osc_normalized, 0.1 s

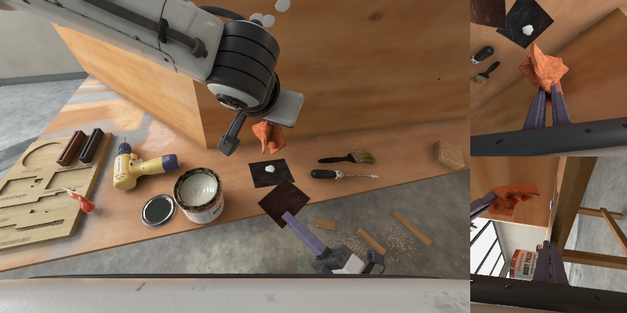R 286 -147 911, 77 64 0, 0 0 -100, 0. L 473 -89 1110, 62 -32 -72, 46 89 0, 11. Base. Head 0 51. Camera 146 0 1365, 62 0 -78, 0 -100 0

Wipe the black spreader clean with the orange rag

[0.000, 0.000, 0.000, 0.000, 0.000, 0.000, 1.00, 0.039, -0.072, -0.111, 0.001, 0.007, 0.065, 0.91, 0.000, 0.000, 0.000, 0.000, 0.000]
